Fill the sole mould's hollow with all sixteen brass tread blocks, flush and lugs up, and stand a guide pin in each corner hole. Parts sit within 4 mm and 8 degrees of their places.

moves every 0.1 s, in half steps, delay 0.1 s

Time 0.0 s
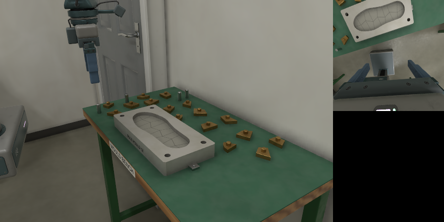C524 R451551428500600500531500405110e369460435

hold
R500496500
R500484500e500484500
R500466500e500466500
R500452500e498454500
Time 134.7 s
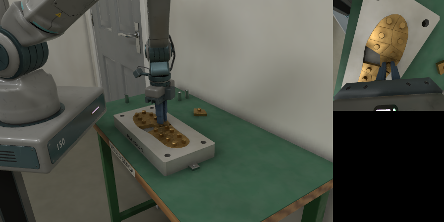C524 R493602460500600499549501587012e489476404

hold
hold
R500498500500500500500
hold
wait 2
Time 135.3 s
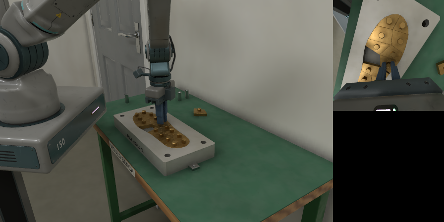C524 R493602460500600500549501587012e489476404

R500500500500500500510
R500500500500500500509
hold
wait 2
R500488500
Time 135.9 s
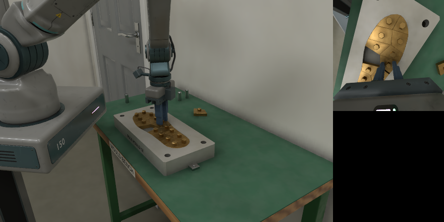C524 R493602460500600500549501587021e489476404

R500474500
R504466504500504500500
R511468511500508500509
R531478533500520500500
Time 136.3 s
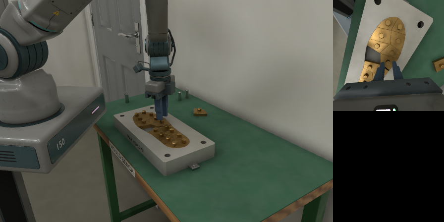C524 R494597461500600500551500586021e487473403

R551490557500534500500
R570498576500546500500
R581500587500554500500e533542559
R584500592500556500500e533546565
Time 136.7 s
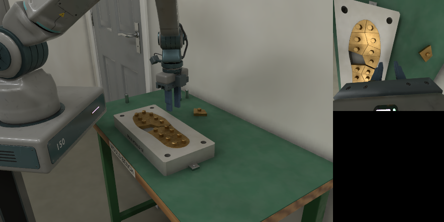C524 R505595473500600500571501570030e489476409

R584500592500556500500e528546569
R577500585500552498500e522542568
R568502576500548498500
R551514557500536498500
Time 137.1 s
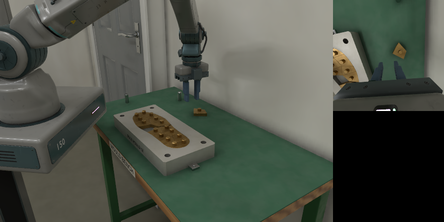C524 R522595491499600499592501538030e495485423

R535528537500524500500
R519536518
R508538505502504498500
R502528500
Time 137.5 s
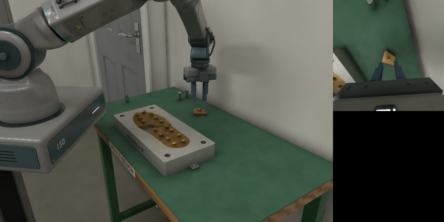C524 R529601498499600499597501524030e498493432

R500516500
R500506500
hold
hold
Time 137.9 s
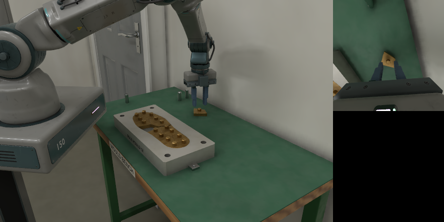C524 R529605498500600500597500523030e499495433

hold
R500508500
R500516500
R500522500
R500522500
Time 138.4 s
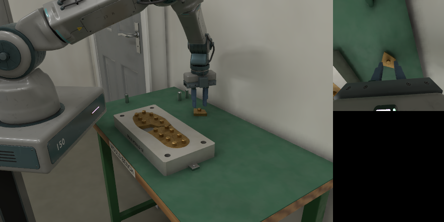C524 R529606498500600500597500524030e499496433

R498518500
R498512500
hold
R500502498
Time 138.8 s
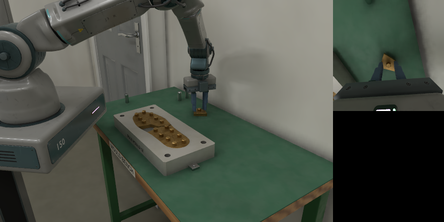C524 R529610498500600500597500524030e500498434

R500500498500500500470
hold
hold
hold
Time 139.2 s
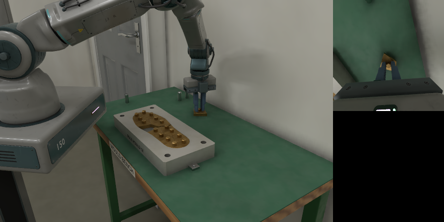C524 R529610498500600500597500524012e500499434

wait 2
R494486495500496500500
R485470485500492500500
R465440463500482500500e484442454
R443418443500472500500e472420433
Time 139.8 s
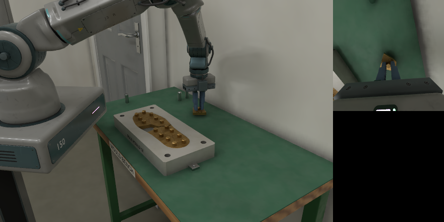C524 R527608497500600500597500526012e499496432

R424418425500462500500e461410422
R413438416500456500500e457418422
R411464410500454502500e458434426
R411484410498454502500e460448432
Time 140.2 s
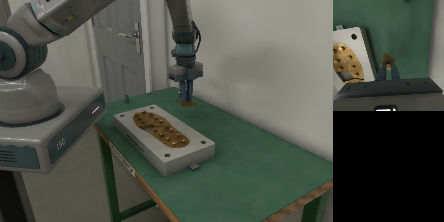C524 R513593483501600500587499549012e492479418

R409496410498454502500
R411500412500454500500
R419498419500458500500
R430500430500464502500
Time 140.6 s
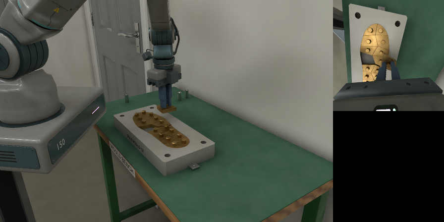C524 R495591465500600500567500574012e483469405

R450510450498474502500
R469520467500484500500
R485528485500492500500
R493530493e524522506
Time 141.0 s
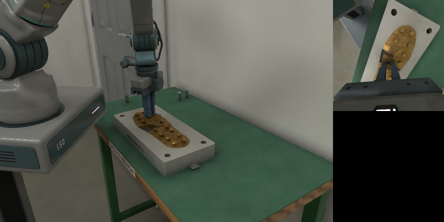C524 R484593453500600500551500586012e478465400

R498524500e522522506
R500512500
hold
R500500500
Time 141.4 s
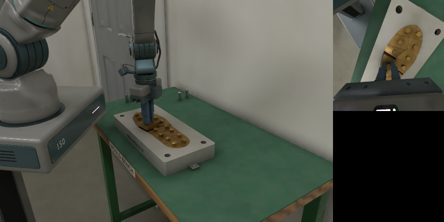C524 R483598453500600500550501587012e482468401

hold
hold
hold
R500500500
R500502500
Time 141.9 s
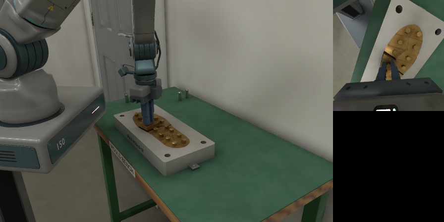C524 R483598453500600500550500587012e482468401

R500504500
R500506500
R500508500
R500508500
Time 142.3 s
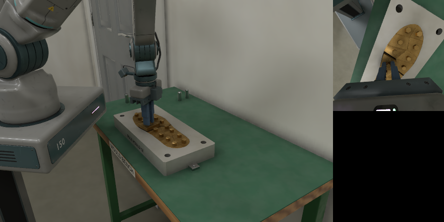C524 R483599453500600500550500587012e483469402

R500508500
R500508500
R500508500
R498508500
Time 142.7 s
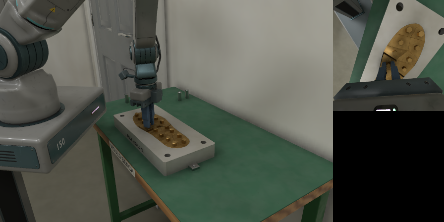C524 R483601453500600500550500587012e484471402

hold
hold
hold
hold
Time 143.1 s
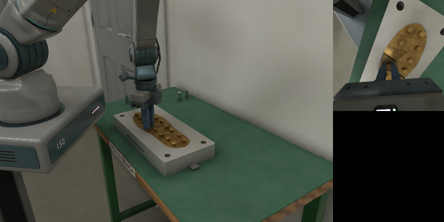C524 R483602453500600500550500587012e485471403

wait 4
R500500498500500500510
R500500498500500500509
hold
hold
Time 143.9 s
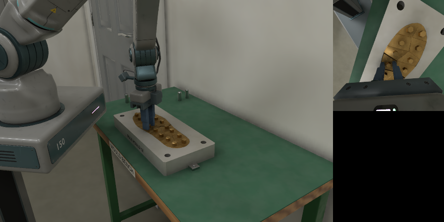C524 R483602452500600500550500587021e485471403

R500494500
R500482500
R498468502
R493460507500502500500
R480464522500506500513
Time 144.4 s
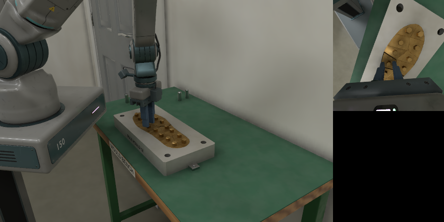C524 R483599453500600500550500587021e482469402

R458480547500514502500
R438494569500520502500
R425500582500526500500
R416500589500528500500e503502603
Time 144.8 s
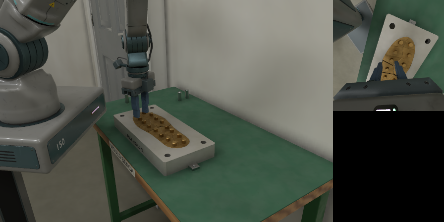C524 R475594461499600500557501582034e480465410

R412500593500530500500e501506604
R412500593500530500500
R412500593502530500500
R412500593502530502500
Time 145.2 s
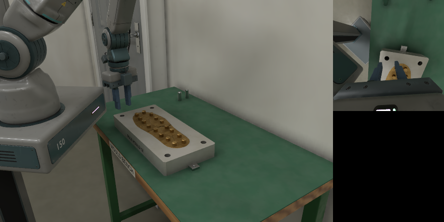C524 R458594480500600499573501568034e479465432

R414500591500530502500
R418498587500528500500e474520594
R425498580502526500500
R436504565502522500500
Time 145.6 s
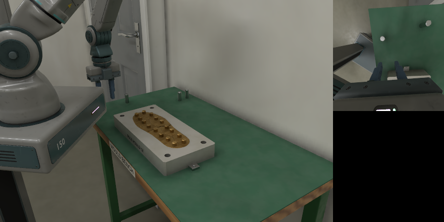C524 R440594499500600499586500552034e474469454

R458514547500516500500
R474524528
R489530511500504502500
R496528502
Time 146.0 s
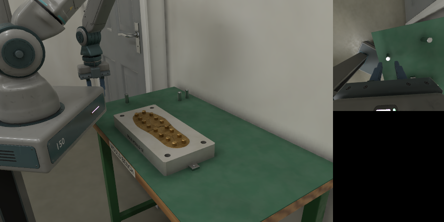C524 R430597510500600499591500541034e470473466

R502520500502500500500
R502510500
hold
R500500500
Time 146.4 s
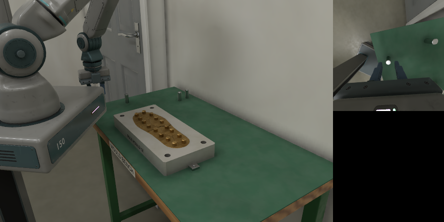C524 R430601510500600500591500541034e470476469

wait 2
R500506500
R500514500
R500522500
R500524500
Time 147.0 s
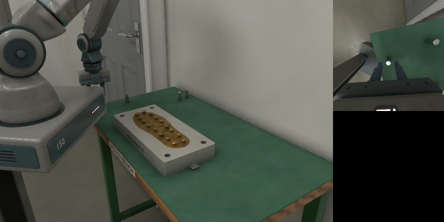C524 R430603510499600500591500541034e470476470

R498524500
R498522500
R500514500
R502508500
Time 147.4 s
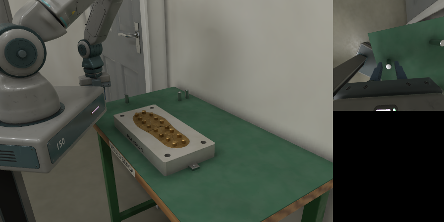C524 R430608510500600500591500541034e470480473

hold
hold
R498500500500500500466
hold
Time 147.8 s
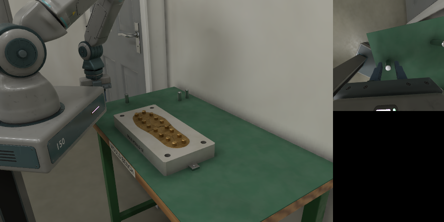C524 R430609510500600500591500541034e470481474

hold
hold
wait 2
R505486494500502500500
R513470485
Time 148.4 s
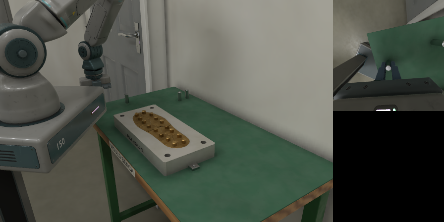C524 R430609510500600500591500541015e470481474

R533444463500506500500e514452433
R551430440500510500500
R569438420500514500500
R576460412500516500500
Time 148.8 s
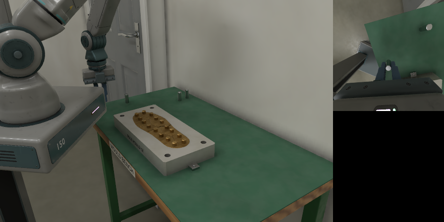C524 R438597501500600501593500536015e472471461

R578482412498516500500
R573494416498514500500
R560500431498512500500e512486431
R545500448500510500500
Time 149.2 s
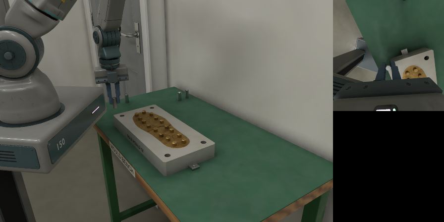C524 R453594484500600500597500525015e473462441

R527504468
R513510485
R505514494
R502516500498502500500
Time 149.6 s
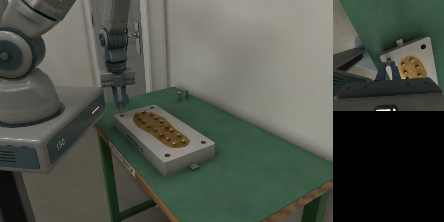C524 R458595478499600500598501522015e475461434

R500512500
hold
hold
hold
R500502500
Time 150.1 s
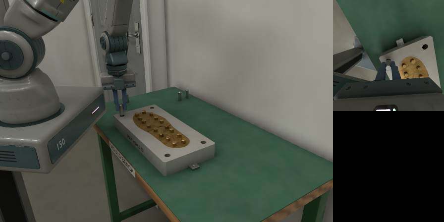C524 R458597478499600499598501521015e476463436

R500504500502500500500
R500506500
R500508500
R500510500
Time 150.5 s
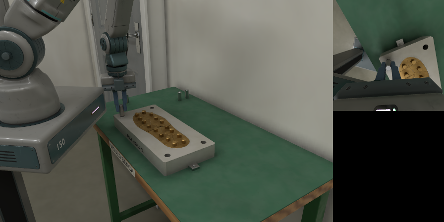C524 R458598478499600500598501521015e476463436

R500510500
R500510498
R500510498
R500510500
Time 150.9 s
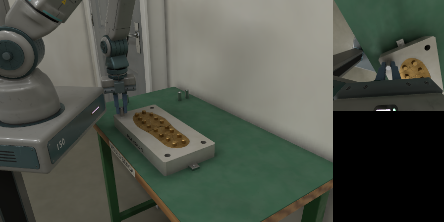C524 R458600478499600500598501521015e478465438

R500506500
R500504500
hold
hold
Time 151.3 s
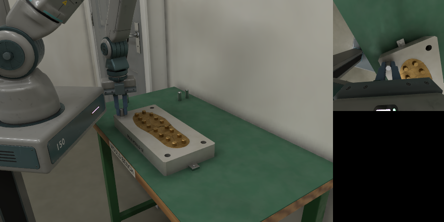C524 R458601478499600500598500521015e478466439

R500500500
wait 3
R500500500500500500511
hold
hold
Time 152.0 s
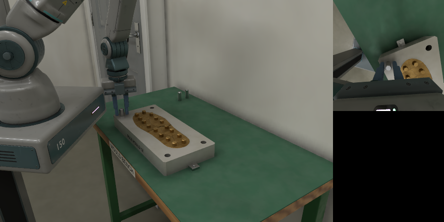C524 R458601478499600500598501521026e478466439

hold
hold
R500488500
R500474498
R500458498
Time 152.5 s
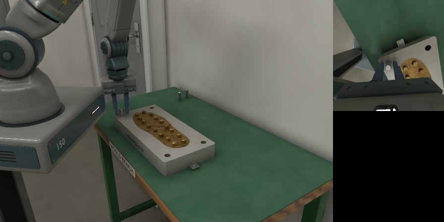C524 R458600478499600500598501521026e478466438

R500450502500500500508
R498460520
R496478542
R496494574
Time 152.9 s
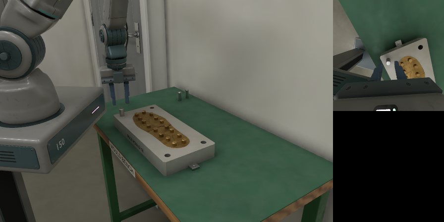C524 R458591480500600500598500521034e473459433

R493500602
R492500620e520546572
R491500626e518550574
R491500624e512550575
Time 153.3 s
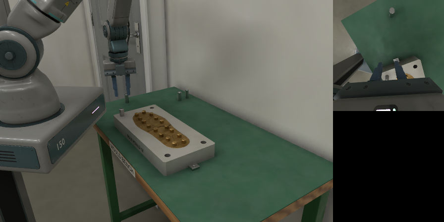C524 R457591501499600500598501521034e476466444

R491500624e503550577
R492502614e498548572
R493504600e494546566
R496518574e495542556
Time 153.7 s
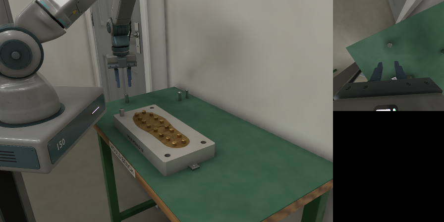C524 R455592526499600500598501521034e477476459

R498534550e498540546
R500542526e501536532
R499540510
R500528502
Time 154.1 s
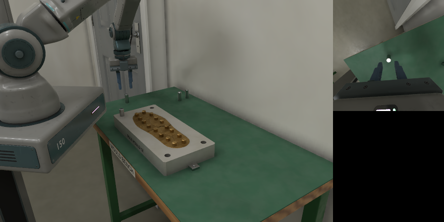C524 R455598535500600500598500521034e477485469

R500516500
R500506498
R500502498
hold
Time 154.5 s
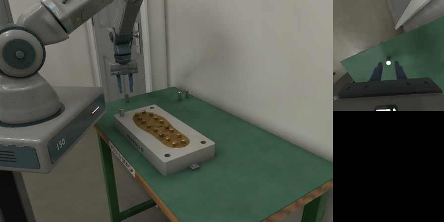C524 R455602535500600500598500521034e477487471

hold
R500506500
R500512498
R500522498
R500526500
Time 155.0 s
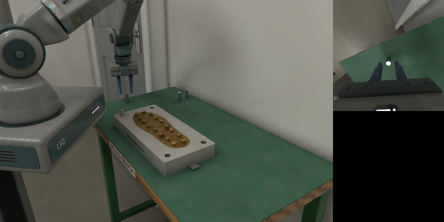C524 R455603535500600500598500521034e477488471

R500526500
R500522500
R500514500
R500508500
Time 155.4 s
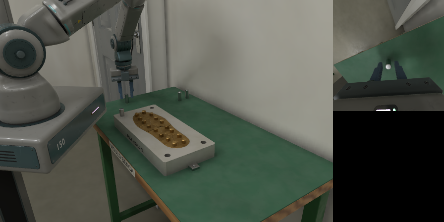C524 R455608535500600500598500521034e478491473

hold
hold
R500500500498500500466
hold
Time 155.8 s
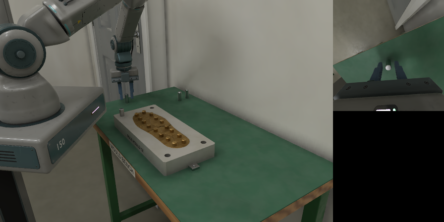C524 R455609535500600500598500521034e478491474

R498500500
hold
hold
hold
R505486492
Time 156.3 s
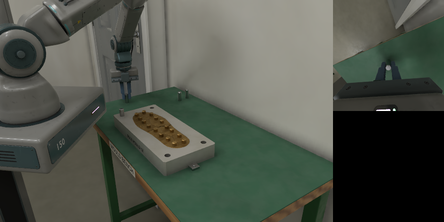C524 R455609535500600499598500521014e477492474

R512470481
R530444456500502500500
R546428432500506500500e519438415
R562434411500508500500e523438400
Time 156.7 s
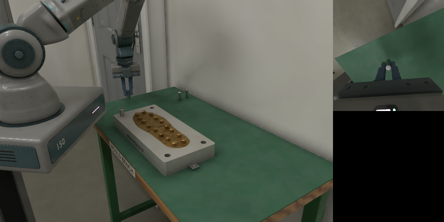C524 R459601529500600500598500521014e478486469

R569456400500508500500e521448397
R571480398500506500500
R571494398500506500500
R564500405498506500500
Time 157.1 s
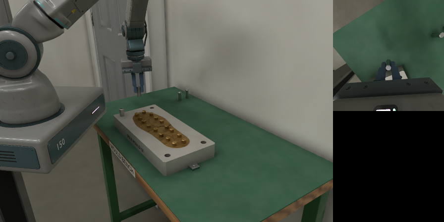C524 R473593509500600500599500515014e482475448

R557500419498506500500
R541506443500504500500
R525512462500504500500
R512516481
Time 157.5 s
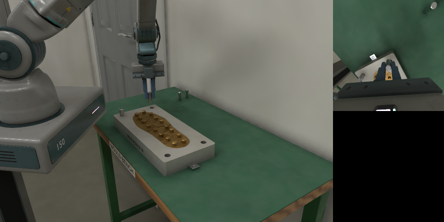C524 R483594494500600500599500512014e484472434

R505516494
R502512500
R500506500
hold
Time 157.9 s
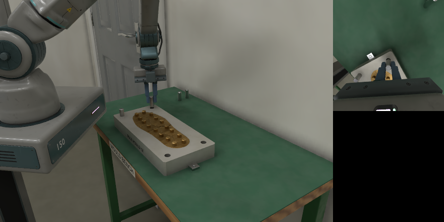C524 R484597492500600500599500511014e486473434

hold
R500500500
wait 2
R500502500
R500504500
R500506500
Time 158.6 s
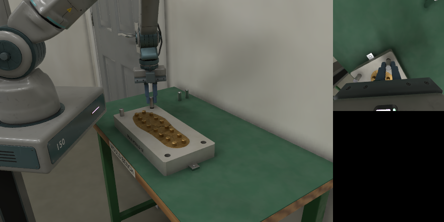C524 R484598492500600500599500511014e486473434

R500508500e508512499
R500510500e510512501
R500510500e508510503
R500510500e503506506
